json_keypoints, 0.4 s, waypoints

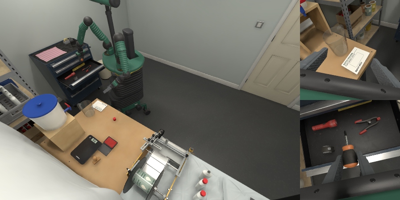R 383 -423 310, 15 -36 -92, -93 -37 0, 35. L 334 391 373, 76 -31 -57, -57 -74 -36, 110. Base. Camera 529 1473 1326, -37 -56 -74, -83 55 -1
{"right": {"points": [365.7, -379.3, 420.9, 408.8, -412.6, 310.5, 357.7, -432.9, 310.4]}, "left": {"points": [242.9, 428.0, 442.1, 297.3, 343.2, 350.0, 371.2, 439.3, 396.9]}, "base": [0.0, 0.0, 0.000]}

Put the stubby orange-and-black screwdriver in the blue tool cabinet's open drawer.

{"right": {"points": [403.3, -438.1, 283.8, 431.1, -478.9, 174.0, 412.7, -486.6, 174.0]}, "left": {"points": [244.6, 426.8, 442.2, 298.8, 342.2, 349.9, 372.8, 438.2, 396.8]}, "base": [-0.1, -0.1, 0.000]}
